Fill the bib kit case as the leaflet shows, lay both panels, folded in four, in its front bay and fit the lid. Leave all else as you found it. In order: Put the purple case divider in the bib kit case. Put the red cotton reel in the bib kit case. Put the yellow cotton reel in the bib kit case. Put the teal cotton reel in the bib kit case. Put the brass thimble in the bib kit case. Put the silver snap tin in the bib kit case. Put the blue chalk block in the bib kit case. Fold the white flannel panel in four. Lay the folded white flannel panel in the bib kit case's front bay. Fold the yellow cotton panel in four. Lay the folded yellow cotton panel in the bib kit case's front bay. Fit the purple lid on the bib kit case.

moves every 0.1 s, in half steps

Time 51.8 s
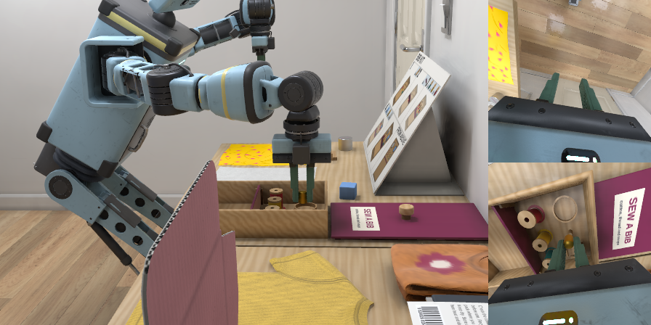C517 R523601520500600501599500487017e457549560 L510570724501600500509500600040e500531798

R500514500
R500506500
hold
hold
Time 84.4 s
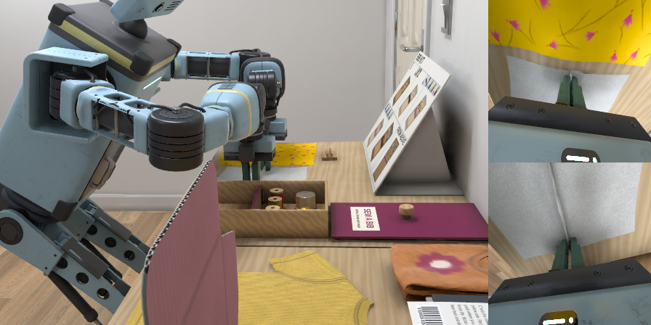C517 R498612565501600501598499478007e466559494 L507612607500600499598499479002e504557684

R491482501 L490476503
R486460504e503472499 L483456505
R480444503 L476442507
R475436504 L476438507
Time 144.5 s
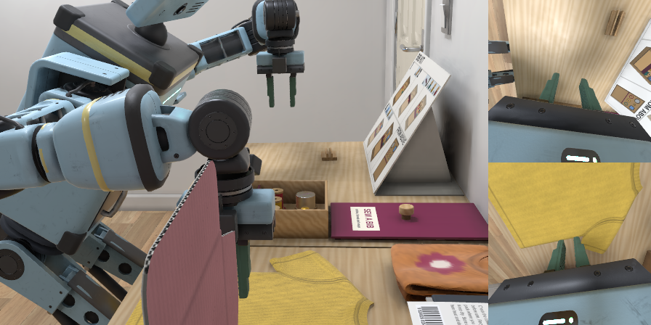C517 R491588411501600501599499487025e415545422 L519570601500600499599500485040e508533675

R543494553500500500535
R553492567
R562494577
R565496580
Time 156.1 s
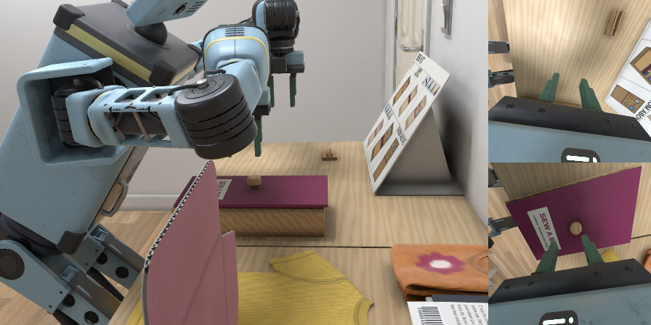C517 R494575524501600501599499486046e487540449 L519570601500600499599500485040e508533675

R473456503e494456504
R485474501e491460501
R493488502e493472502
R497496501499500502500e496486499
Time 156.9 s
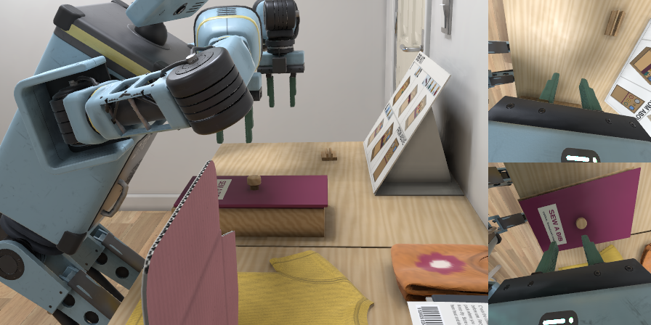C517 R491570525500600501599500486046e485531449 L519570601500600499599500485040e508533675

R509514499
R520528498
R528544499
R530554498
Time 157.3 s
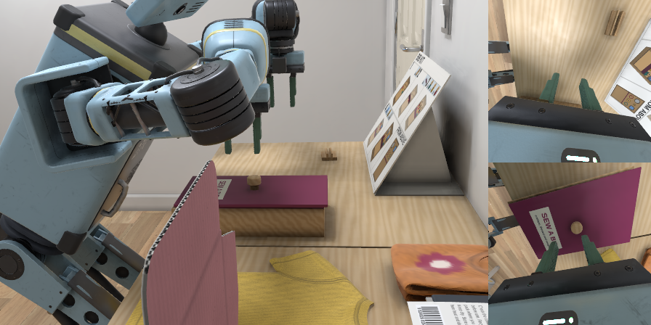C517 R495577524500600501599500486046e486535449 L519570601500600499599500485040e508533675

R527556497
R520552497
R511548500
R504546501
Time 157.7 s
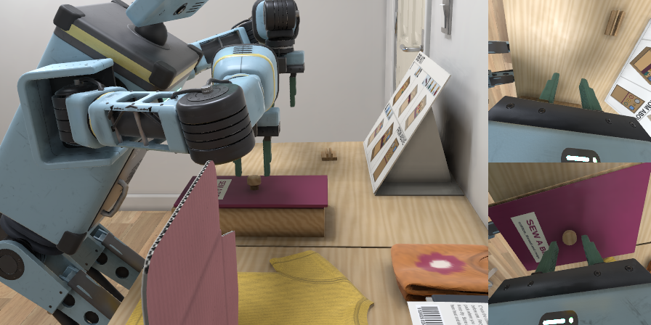C517 R499588524500600501599500486046e487543448 L519570601500600499599500485040e508533675

R502538501
R500530500
R500516500
hold
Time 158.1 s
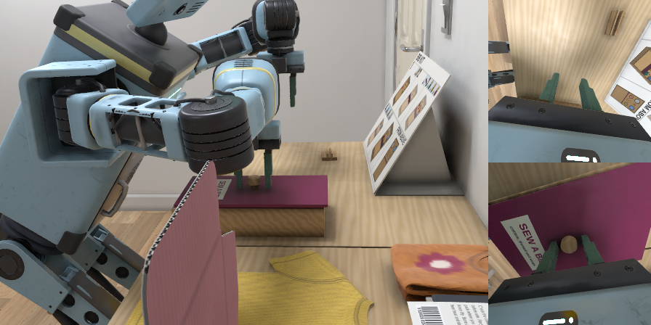C517 R499594524500600501599500486046e487547448 L519570601500600499599500485040e508533675

hold
R500500500500500500460
R500500500500500500460
R500500500500500500460
R499500502500500500470
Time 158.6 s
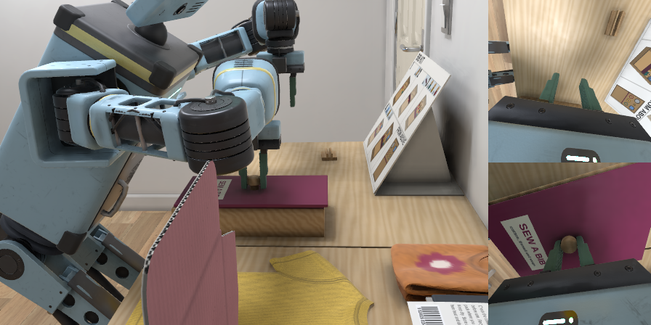C517 R499594524500600501599500486027e487547448 L519570601500600499599500485040e508533675

R500498500
R500494500
R499488497
hold
hold
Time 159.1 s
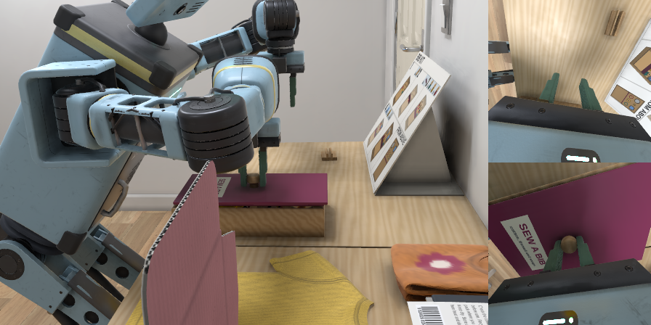C517 R499592524500600501599500486027e487546448 L519570601500600499599500485040e508533675

R500496500
hold
hold
hold
R499500504498500499500
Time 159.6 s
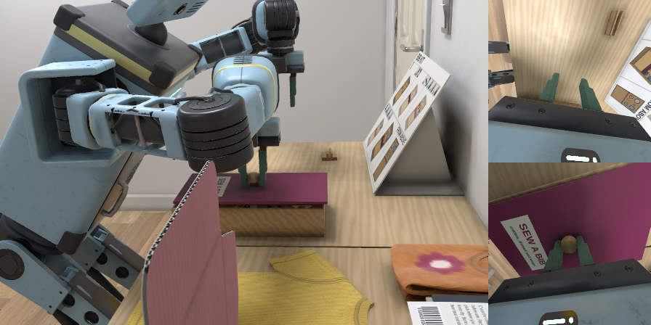C517 R499592524500600501599500486027e487546448 L519570601500600499599500485040e508533675

R496502505496500499500
R495502507494500498500
R497502508
R495500507498500499500e507488511
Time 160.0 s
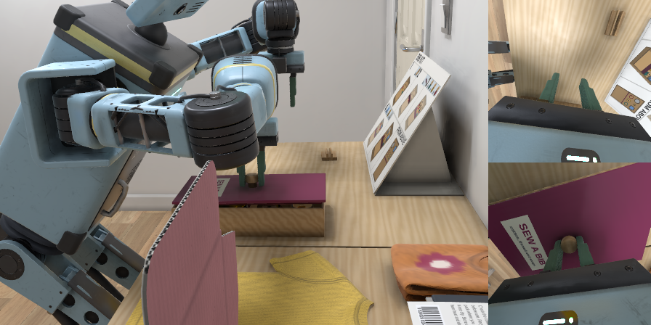C517 R498593525502600498599498486027e489546450 L519570601500600499599500485040e508533675

R494500506e504492506
R496502505
R499506502502500501500
R500506500504500501500
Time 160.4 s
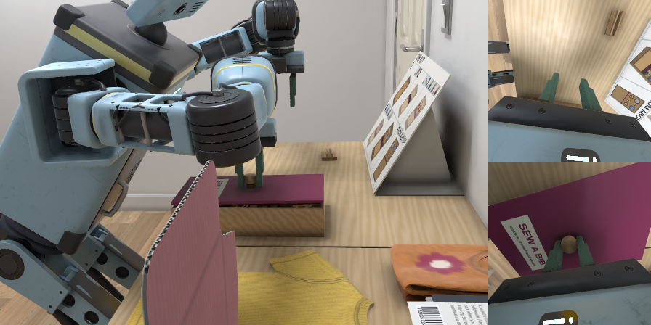C517 R498594526501600498599498486027e489546451 L519570601500600499599500485040e508533675

R501506498504500501500
R501508498504500501500
R502508501504500501500
hold
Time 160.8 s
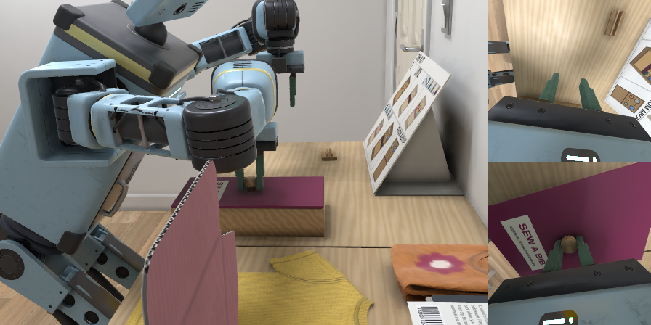C517 R498595526500600501599500486027e488547450 L519570601500600499599500485040e508533675

R502506501
hold
hold
R500498500500500500500
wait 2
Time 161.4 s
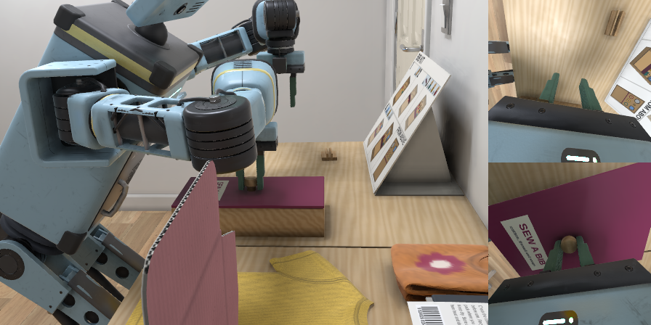C517 R498595526500600501599500486027e488547449 L519570601500600499599500485040e508533675

R500500500
hold
R500500500500500500519
hold
hold
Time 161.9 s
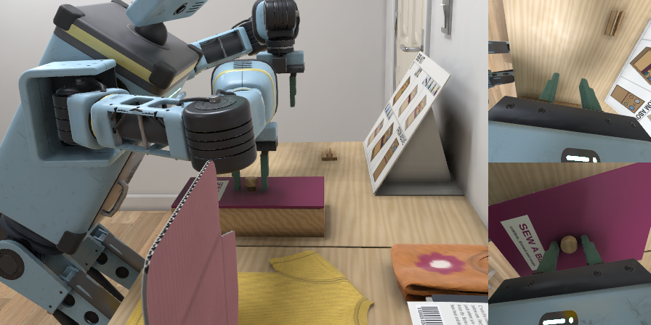C517 R498595526500600501599500486046e488547449 L519570601500600499599500485040e508533675

hold
R500496500
R500484500
R497464501
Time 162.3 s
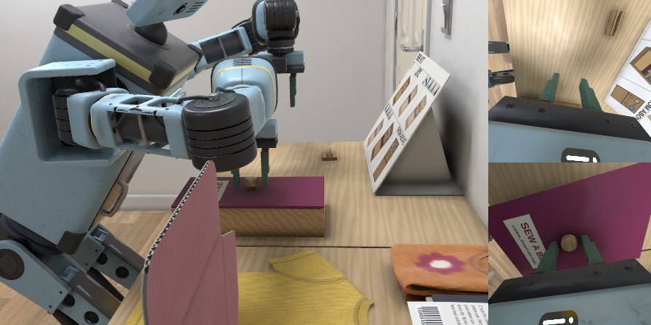C517 R498592526500600501599500486046e488546450 L519570601500600499599500485040e508533675

R496438501
R491418501
R480418503
R471428505e496450505
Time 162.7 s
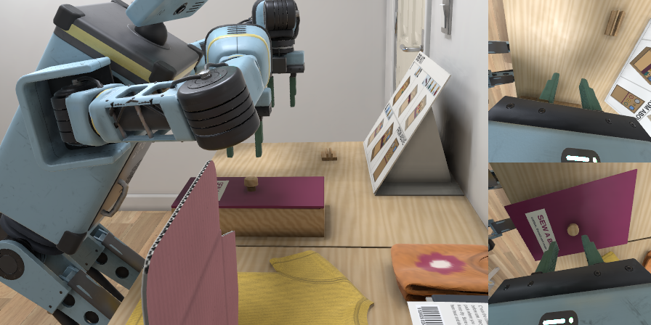C517 R494576526501600501599499486046e488538451 L519570601500600499599500485040e508533675

R473450503
R480470502
R489486500
R496494499
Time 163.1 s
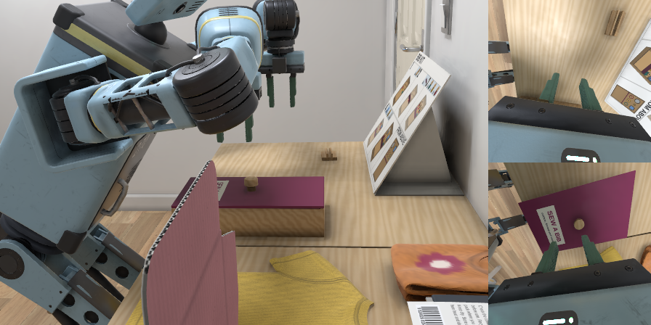C517 R491570527501600501599499486046e487532451 L519570601500600499599500485040e508533675

hold
R500500500
hold
hold
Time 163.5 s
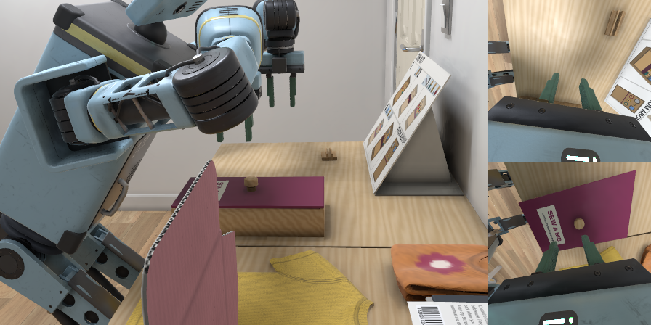C517 R491570527500600501599500486046e487532451 L519570601500600499599500485040e508533675

hold
hold
hold
hold
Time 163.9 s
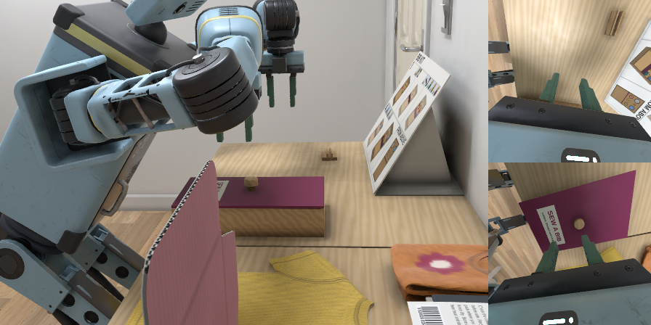C517 R491570527500600501599500486046e487532451 L519570601500600499599500485040e508532675

done
